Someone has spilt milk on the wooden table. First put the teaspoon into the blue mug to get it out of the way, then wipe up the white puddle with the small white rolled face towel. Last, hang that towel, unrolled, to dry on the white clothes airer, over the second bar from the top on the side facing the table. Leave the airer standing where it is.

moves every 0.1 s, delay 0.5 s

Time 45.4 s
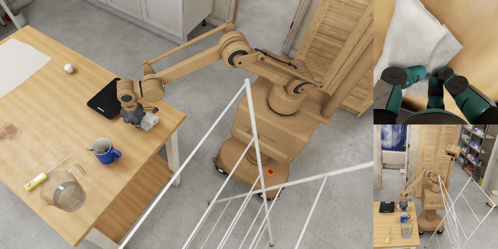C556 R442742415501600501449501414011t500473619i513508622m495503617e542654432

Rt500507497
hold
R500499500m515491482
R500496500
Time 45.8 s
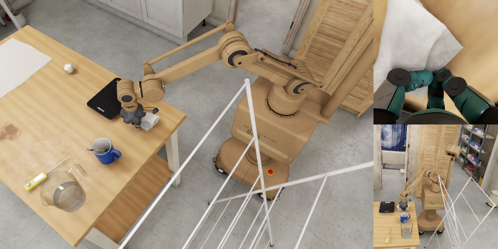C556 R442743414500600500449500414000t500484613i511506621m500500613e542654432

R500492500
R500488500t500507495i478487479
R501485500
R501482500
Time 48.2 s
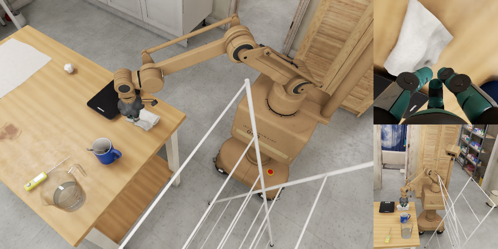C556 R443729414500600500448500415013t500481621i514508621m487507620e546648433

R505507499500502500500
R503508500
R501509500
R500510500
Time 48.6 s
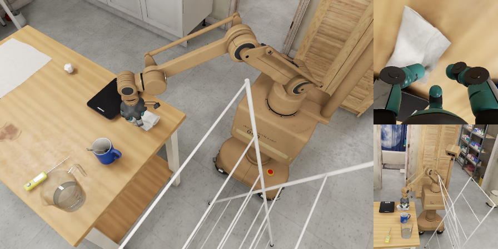C556 R445731413500600500445500417038t500470620i525514619m475514620e547647432

R500510500
R501510501
R501510501
R501509501
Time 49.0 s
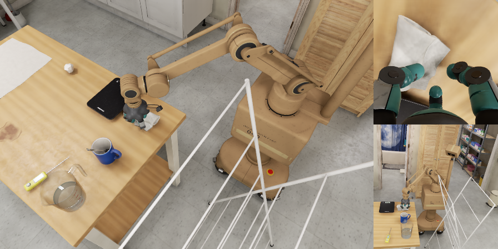C556 R447734413500600500443500418039t500470620i526515619m474515620e548647432

R500508501
R500506501
R500505500
R500505500
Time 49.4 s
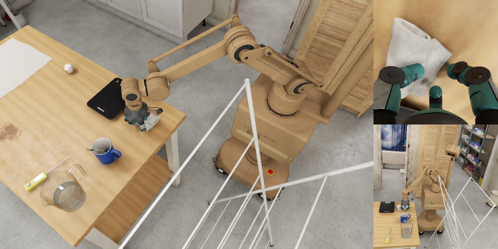C556 R447739413500600500443500418039t500470620i526515619m474515620e546648432

hold
hold
Rt500497502
Rt500498502i499499500m502499500
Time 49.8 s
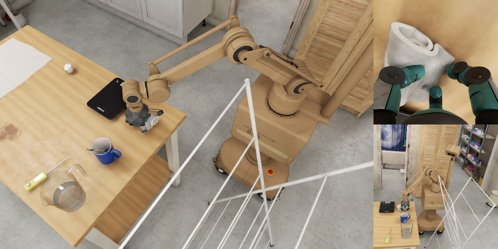C556 R448742413500600501443501418038t500471619i526515619m474515620e546649432

Rt500502501i496498500m505497500
Rt500503501
Rt500503501i496498500m505497500
Rt500503501i496497500m505497500
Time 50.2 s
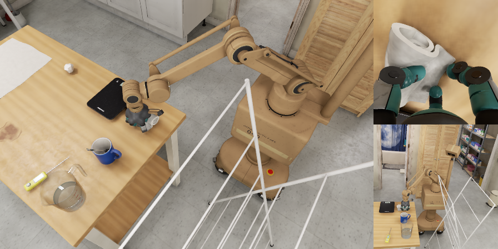C556 R448742413500600501443501418038t500472618i526515619m474515620e545649432

Rt500503501i496497500m506496502
Rt500504501i495497501m507496503
Rt500504501i494496503m508496501
Rt500505500i494496502m502499499
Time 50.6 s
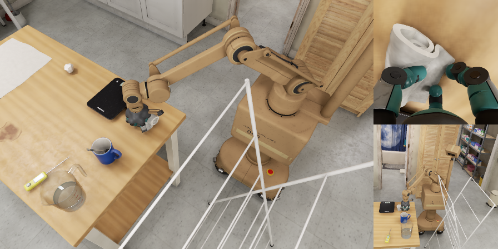C556 R448742413500600501443501418033t500474619i524514620m477513620e545649432

Rt500506500i493496500
Rt500506499
Rt500506500i496498498
Rt500506499
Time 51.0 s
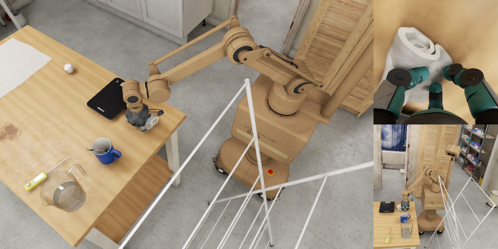C556 R448742413500600501443501418023t500478620i520512620m481511622e546649432

Rt500503500
Rt500499499
hold
hold
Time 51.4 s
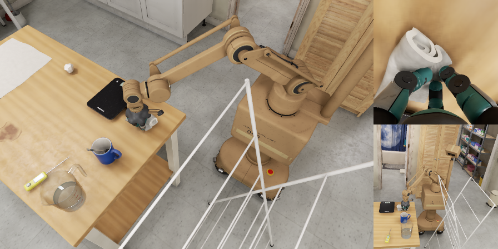C556 R448742413500600500443500418014t500484620i515508623m484509621e546649432

Rt500507497i495497497m507496496
Rt500513492i487492490m514492489
Rt500518487i480488482m520488481
Rt500515489m517490484
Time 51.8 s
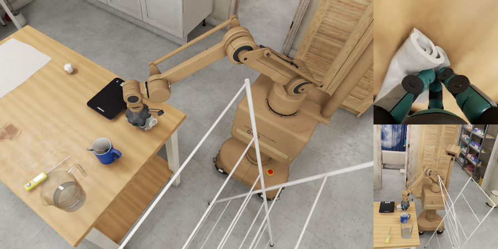C556 R448742413500600500443500418010t500487620i513507622m484509621e546649432

Ri483490484
hold
Ri484491485
hold
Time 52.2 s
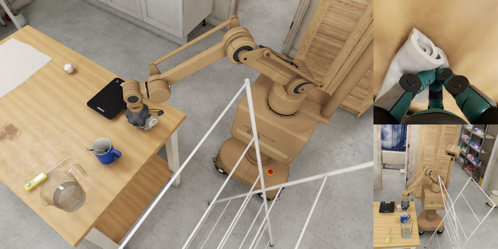C556 R448742413500600500443500418004t500490619i510506620m487508619e546649432

hold
R499499500
R499497500
R500492500
